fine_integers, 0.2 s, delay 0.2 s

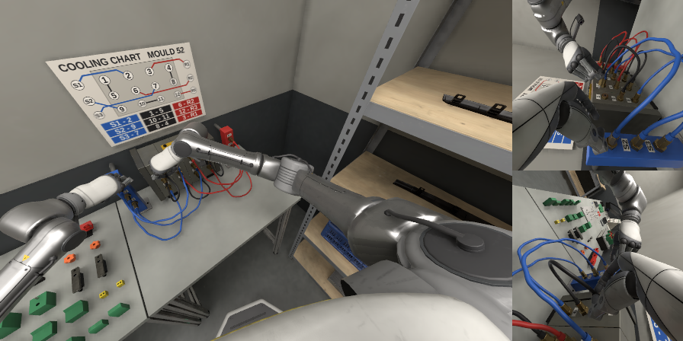R 670 170 211, 42 27 -87, -38 92 10, 0, tips 18 39 123, 19 61 124, 7 48 70, -11 46 61. L 648 318 223, 73 10 -67, -36 90 -26, 7, tips 17 -34 122, 18 -68 124, 7 -47 80, -11 -43 71. Base. Camera 132 -23 713, 65 -22 -73, -32 -95 0
67018,16990,21099,-4801,26003,2679,0,1778,3943,12276,1895,6071,12394,719,4770,6957,-1101,4583,6127,64780,31755,22289,-5605,22412,-1175,708,1695,-3395,12210,1816,-6764,12376,708,-4682,8043,-1062,-4324,7124,0,0,0

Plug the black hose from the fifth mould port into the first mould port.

66763,18421,19039,-4690,26627,1234,0,1878,4742,11976,2095,5271,11994,719,4870,6857,-1103,4580,6134,64780,31740,22311,-5603,22408,-1175,670,1692,-3337,12189,1764,-6794,12312,703,-4703,8058,-1066,-4347,7179,-12,-2,0
